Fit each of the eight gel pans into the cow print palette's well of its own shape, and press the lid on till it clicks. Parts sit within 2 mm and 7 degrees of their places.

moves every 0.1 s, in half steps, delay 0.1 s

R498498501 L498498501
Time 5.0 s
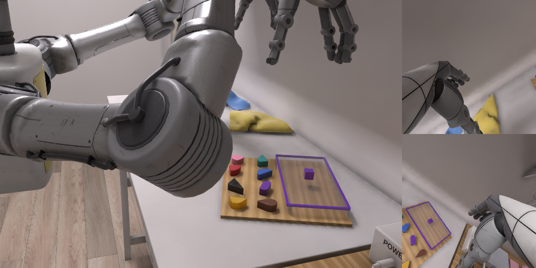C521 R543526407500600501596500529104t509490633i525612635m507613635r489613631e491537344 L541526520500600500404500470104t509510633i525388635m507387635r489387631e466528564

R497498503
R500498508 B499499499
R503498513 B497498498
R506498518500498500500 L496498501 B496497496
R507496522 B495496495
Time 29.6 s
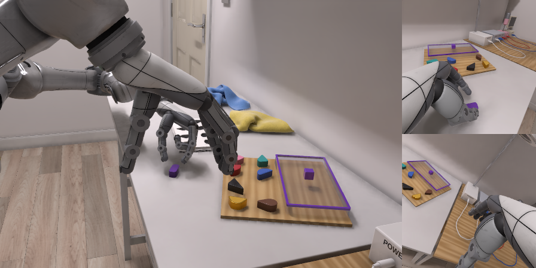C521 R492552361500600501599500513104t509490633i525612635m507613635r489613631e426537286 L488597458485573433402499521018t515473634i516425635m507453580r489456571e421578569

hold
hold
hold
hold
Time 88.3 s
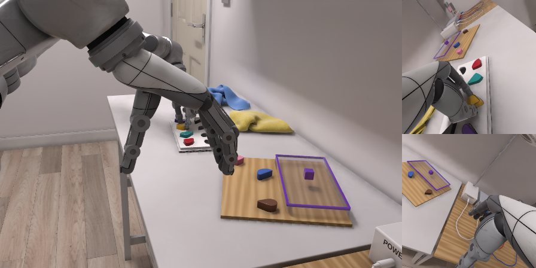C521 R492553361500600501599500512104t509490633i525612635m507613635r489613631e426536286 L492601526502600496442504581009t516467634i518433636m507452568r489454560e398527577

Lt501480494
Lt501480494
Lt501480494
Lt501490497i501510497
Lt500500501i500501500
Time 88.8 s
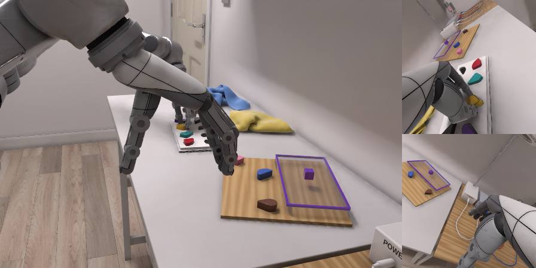C521 R492553361500600501599500512104t509490633i525612635m507613635r489613631e426537286 L492601526502600496442504581009t516467634i518433635m507452568r489454560e398527577

L498504500t500501500i500499500
hold
Lt500502500
Li500500499
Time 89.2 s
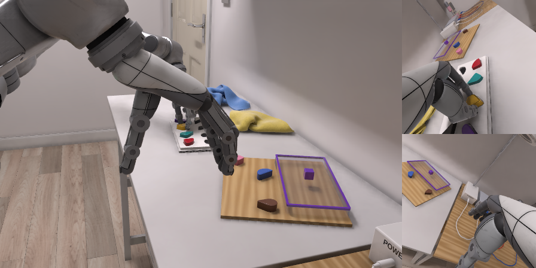C521 R492553361500600501599500512104t509490633i525612635m507613635r489613631e426537286 L492601526502600497442504581011t516468634i517430636m507452568r489454560e398527577

L498502502t499506500i500496499m500500501r500500501
Lt498510500i499492499m500501506r500502505
L498494502t498512500i499492500r500501506
L498480502t498512501i499496501m499500506r500501506
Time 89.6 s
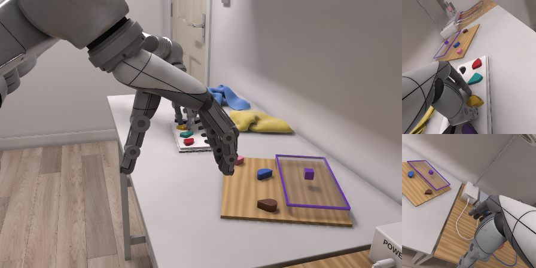C521 R492553361500600501599500512104t509490633i525612635m507613635r489613631e426537286 L492601526502600496442504581017t515472633i517424635m507452571r489455563e398527577

L503464490500502500500t499505501m499500506r500501506
L511456469500504500500t500498500i500501500m500500506
L523462440500508500500t501495500m500501504r500501503e546484482
L538474409500514500500m500500502e573484470
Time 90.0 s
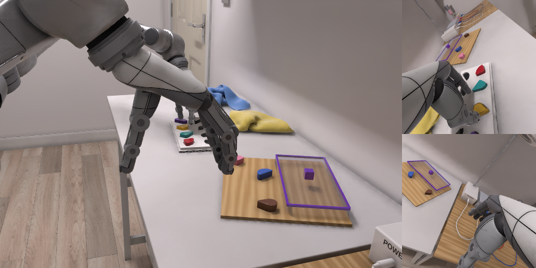C521 R492552361500600501599500512104t509490633i525612635m507613635r489613631e426536286 L493594522502600496443504582025t514479634i516422636m507453579r489456570e399526576

L548486386500516500500r500500501e594490460
L551496374500518500500m500500501e604498450
L553496372500518498500e607500443
L553494370500518498500e608502433
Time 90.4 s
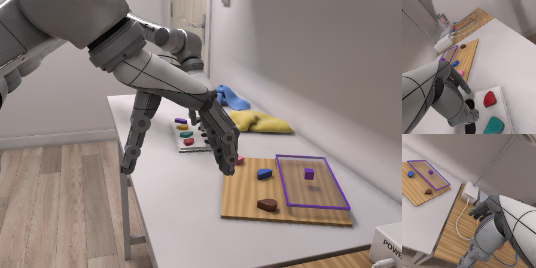C521 R492553361500600501599500512104t509490633i525612635m507613635r489613631e426537286 L503592499501600496454503588022t514476634i516422635m507453580r489456571e416523568

L555494370500518498500e605504424
L555496372500518498500e601510418
L555498372498518498500e598516412
L555502372498518498500e592522403
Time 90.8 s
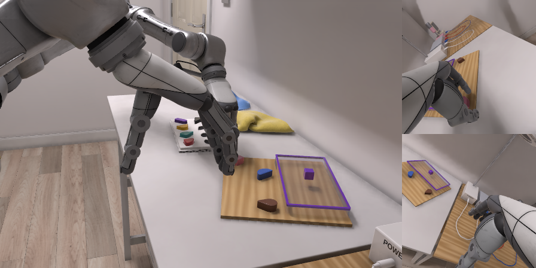C521 R492553361500600501599500512104t509490633i525612635m507613635r489613631e426536286 L515591472500600497466503594022t514476634i516422635m507453580r489456571e437524553

L553502374498518498500e587526395
L552500376500518498500e580528388
L552496376500518498500e572530380
L555494374500518498500e565536367
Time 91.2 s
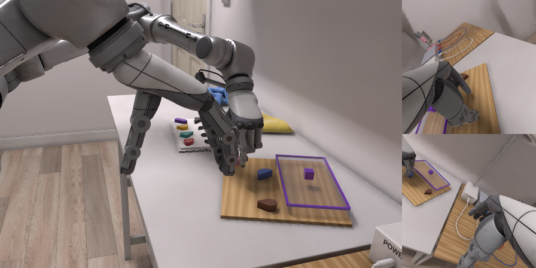C521 R492553361500600501599500512104t509490633i525612635m507613635r489613631e426536286 L526592445499600497479503598022t514476634i516422635m507453580r489456571e455528531

L550496386498516496500e555538368
L542498401498514496500e540534375
L532500426498512498500e525530396
L520504453
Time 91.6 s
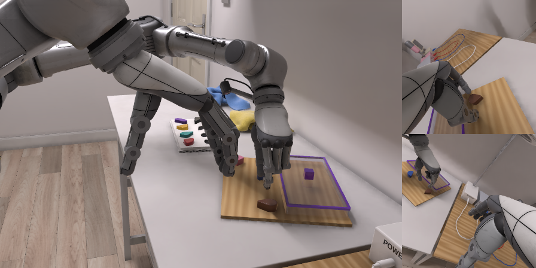C521 R492553361500600501599500512104t509490633i525612635m507613635r489613631e426536286 L535591422499600497490503599022t514476634i516422635m507453580r489456571e466534505

L512510479500504498500
L505514492
L502512500
hold
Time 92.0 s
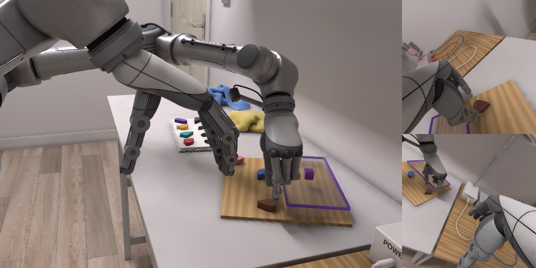C521 R492553361500600501599500512104t509490633i525612635m507613635r489613631e426536286 L538594417499600497493503600022t514476634i516422635m507453580r489456571e468538494

hold
hold
L496508502
L496520504
L496526504498498498500
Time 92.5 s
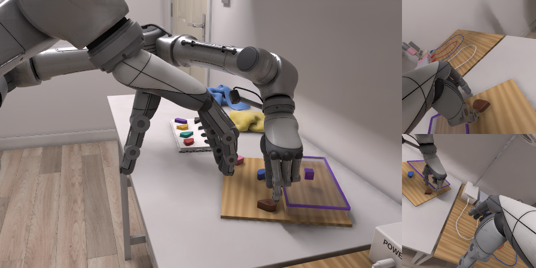C521 R492553361500600501599500512104t509490633i525612635m507613635r489613631e426536286 L538595417500600497493503600022t514476634i516422635m507453580r489456571e468539494

L496524504
L496518504
L496512502500500500500
L498506502
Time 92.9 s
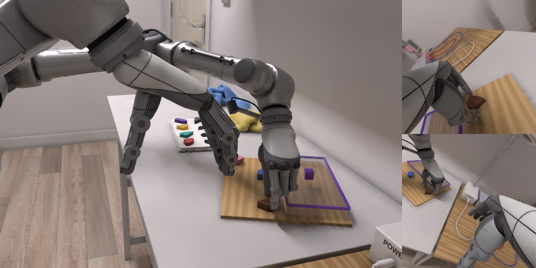C521 R492553361500600501599500512104t509490633i525612635m507613635r489613631e426536286 L538600418501600496492504600022t514476634i516422635m507453580r489456571e468542496

hold
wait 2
Lt501497500i500503500
Lt501495500i500504500
Li500504500
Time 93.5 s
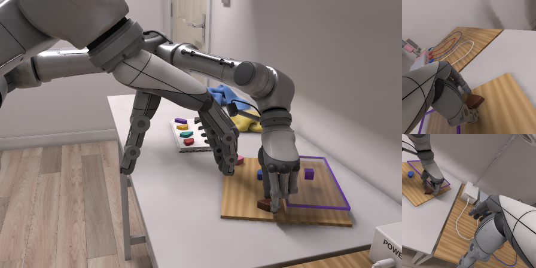C521 R492553361500600501599500512104t509490633i525612635m507613635r489613631e426536286 L538601418500600496492504600021t514475634i516423635m507453580r489456571e468542496

Lt501496500i500504500
Lt501496500i500504500
Li500504500
Lt501496500i500505500
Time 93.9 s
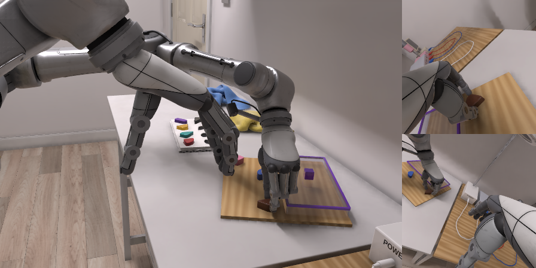C521 R492553361500600501599500512104t509490633i525612635m507613635r489613631e426536286 L538601418500600496492504600013t515470634i517427635m507453580r489456571e468542496

Lt500498499i500503499
Lt500491497i501510497m500500498r500500498
Lt501484495i502517495m500500496r500500497
L498492502t502481494i503518494r500500497
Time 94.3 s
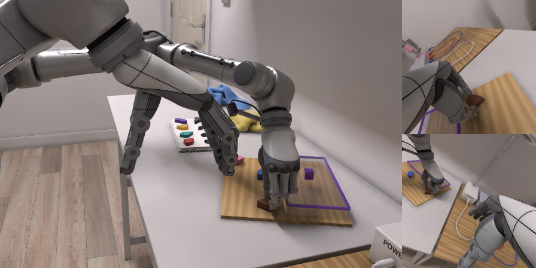C521 R492553361500600501599500512104t509490633i525612635m507613635r489613631e426536286 L538601418500600496492504600011t515468634i517430635m507453579r489456570e468542496

L498482502t502481494m500500497r500500497
L496468504t502480494i503518494m500500497r500500497
L493460507500498500500t501481494m500500497r500500497e496476498
L488458527500492500500t502481494m500500497r500500497e492466525
